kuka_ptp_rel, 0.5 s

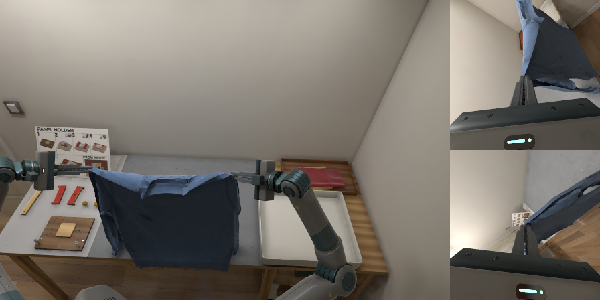R joints 74 58 -27 111 -80 79 -56, 610 -263 539, 52 68 -52, -71 1 -71, 4. L joints 71 56 -22 109 -80 83 -58, 611 277 535, 52 -68 -52, -70 1 -71, 2. Torso joints 743. Base. Camera -80 -245 1349, 71 2 -70, 5 -100 2

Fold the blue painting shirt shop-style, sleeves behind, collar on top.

R: PTP_REL {A1 -0.95, A2 -2.99, A3 -3.21, A4 -4.44, A5 -5.02, A6 -0.67, A7 -3.00}
R: GRIP(0.0)
L: PTP_REL {A1 -0.29, A2 -3.05, A3 -3.56, A4 -4.68, A5 -5.05, A6 -0.52, A7 -3.15}
L: GRIP(1.0)
